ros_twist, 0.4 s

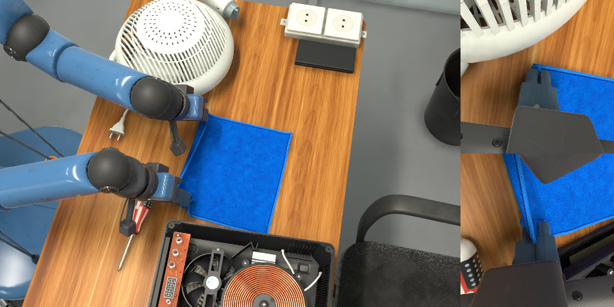R 615 -70 40, 45 19 -87, 89 -4 45, 5. L 610 133 38, 29 39 -88, 95 -1 31, 2. Camera 809 -438 1108, -10 41 -90, 98 20 -1

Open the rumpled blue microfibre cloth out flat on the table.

right_twist: {linear: {x: -0.029, y: -0.003, z: -0.020}, angular: {x: 0.01, y: 0.01, z: 0.01}}
right_gripper: {position: 0.000}
left_twist: {linear: {x: -0.031, y: -0.001, z: -0.018}, angular: {x: 0.02, y: 0.06, z: 0.03}}
left_gripper: {position: 0.000}
